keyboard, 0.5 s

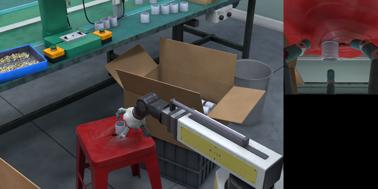R -96 1017 1421, -42 78 46, -90 -31 -29, 88, tips 0 -52 147, 45 26 146, -45 26 146. Camera 1513, -1 51 86, 100 2 0

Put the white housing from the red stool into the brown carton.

> a15 f19 w22 k6 l6 x25 thumb 0 14 0 index -13 -8 0 middle 12 -7 0
